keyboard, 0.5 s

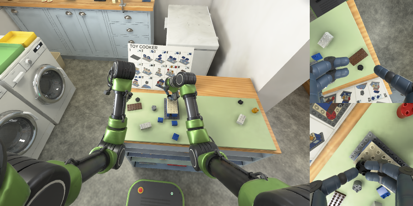R 90 708 533, -4 100 7, 68 7 -73, 11, tips 0 -14 128, 12 14 131, -12 14 130. L -179 607 455, 0 100 0, -82 0 57, 44, tips 0 31 129, 12 -30 130, -12 -30 131. Base. Camera 793, 0 83 56, 100 0 0

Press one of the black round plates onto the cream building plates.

R> f6 w2 k1 q1 l1 x11
